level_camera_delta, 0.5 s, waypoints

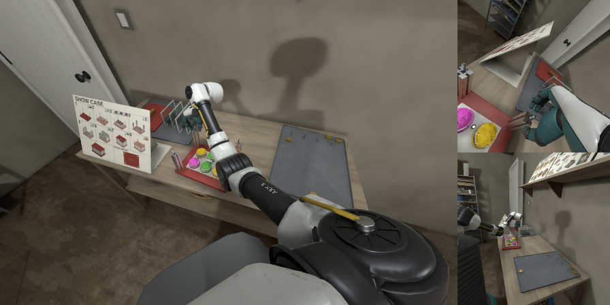R -160 485 577, 1 100 4, -93 0 38, 36, tips 15 21 124, 24 72 125, 6 72 125, -10 39 64, -22 40 58. Base. Camera 637, 1 76 65, 100 -1 0

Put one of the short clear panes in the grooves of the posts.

R565457509499508502493t500504500m501499500r500501502l501499502 B500500500
